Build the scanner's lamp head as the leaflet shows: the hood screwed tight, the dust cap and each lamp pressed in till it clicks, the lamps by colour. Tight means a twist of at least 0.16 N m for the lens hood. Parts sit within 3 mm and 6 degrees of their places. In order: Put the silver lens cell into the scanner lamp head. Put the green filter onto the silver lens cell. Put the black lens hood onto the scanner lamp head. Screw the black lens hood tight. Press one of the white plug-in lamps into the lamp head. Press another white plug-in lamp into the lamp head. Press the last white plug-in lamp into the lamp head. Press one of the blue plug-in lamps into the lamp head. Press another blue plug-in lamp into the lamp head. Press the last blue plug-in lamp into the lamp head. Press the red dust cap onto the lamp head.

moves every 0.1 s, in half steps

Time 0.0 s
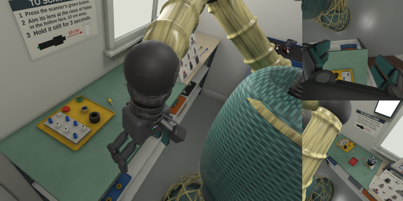C541 R506593310500600500422500437112e551518421

hold
B501500505
B502500517
B503500533
B505500548
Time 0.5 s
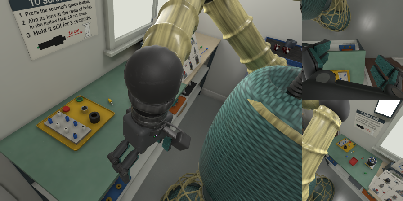C541 R507592304500600499427500432112e546518418

R499500496 B507500560
B507500566
B507500569
R502500499 B507500567
B507500559
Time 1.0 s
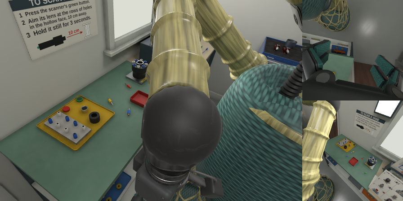C541 R514593281500600500445500416112e525518402

B506500548
B504500534
B502500517
R501500502
hold
